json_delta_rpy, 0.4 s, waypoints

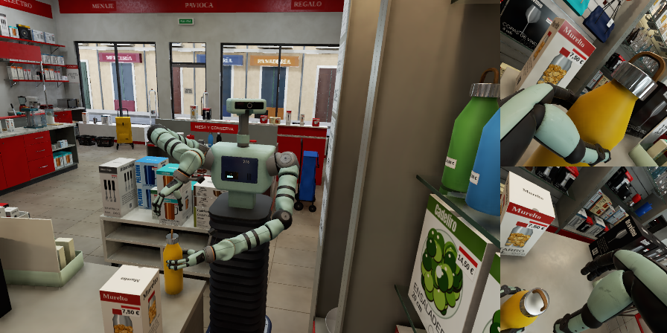R 540 -154 333, 0 -1 -100, 70 -72 0, 69, tips 13 -1 105, 18 79 105, 3 80 105. L 552 -139 147, 0 -100 -8, -100 0 0, 58, tips 13 -4 105, 18 -75 105, 3 -75 105. Camera 1452 300 788, -95 -17 -27, -18 98 3

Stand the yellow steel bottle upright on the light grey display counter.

{"right": {"position": {"x": 8.6, "y": 14.3, "z": -31.3}, "rotation": {"roll": 0.4, "pitch": 0.0, "yaw": -3.3}, "thumb": {"thumb_x": -0.1, "thumb_y": -0.6, "thumb_z": -0.3}, "index": {"index_x": 0.0, "index_y": -0.7, "index_z": 0.6}, "middle": {"middle_x": -0.1, "middle_y": 0.7, "middle_z": 0.0}}, "left": {"position": {"x": -0.2, "y": 0.5, "z": -10.8}, "rotation": {"roll": 0.1, "pitch": 0.0, "yaw": 0.1}, "grip": 0.55, "thumb": {"thumb_x": 0.8, "thumb_y": -11.1, "thumb_z": 0.0}, "index": {"index_x": -0.5, "index_y": 6.9, "index_z": 0.0}, "middle": {"middle_x": 0.4, "middle_y": 3.9, "middle_z": 0.0}}}
